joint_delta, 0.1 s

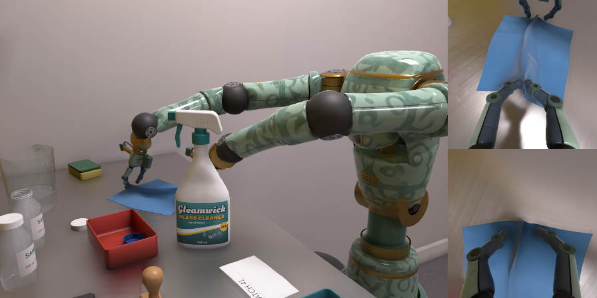R joints 91 37 -102 42 -100 69 -23, 554 -368 19, 18 -28 -94, -84 -54 0, 29, tips 0 -21 96, 0 20 97. L joints 99 -9 -118 72 -123 26 -29, 468 -215 43, 47 -58 -67, -78 -63 0, 0, tips 0 7 98, 0 -4 98. Torso joints 362. Camera 783 628 405, -43 -86 -28, -89 45 -1

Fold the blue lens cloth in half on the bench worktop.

R492506499507498491504499t500500500i500500500 L500500500500500500500499t500479488i500526483
